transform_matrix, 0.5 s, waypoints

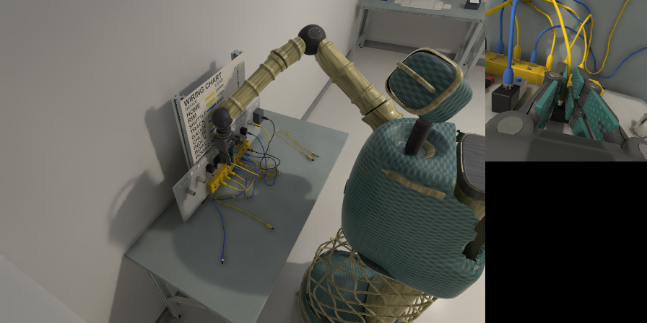R 716 17 187, -2 0 -100, 7 100 0, 10. Base. Camera 192 824 1109, 35 -63 -70, -90 -44 -5
matrix: -0.997 0.074 -0.015 0.716 0.074 0.997 0.002 0.017 0.016 0.001 -1.000 0.187; gripper: 0.010
base: 0.000 0.000 0.000

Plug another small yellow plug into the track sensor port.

matrix: -0.997 0.072 -0.006 0.717 0.072 0.997 0.004 0.018 0.006 0.003 -1.000 0.188; gripper: 0.000
